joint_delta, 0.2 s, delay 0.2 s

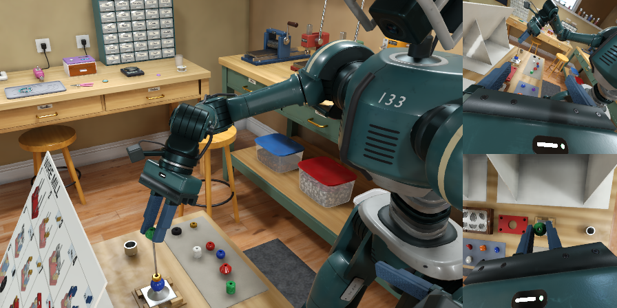R joints 69 21 -64 98 -126 87 39, 534 -11 159, 42 23 -87, 48 -88 0, 25. L joints -7 42 38 112 127 -93 134, 337 314 246, 24 -96 -17, -95 -27 17, 110. Torso joints 430. Base. Camera 597 636 630, -28 -85 -44, -95 31 0

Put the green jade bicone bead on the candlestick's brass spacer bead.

R494502497501494494501491
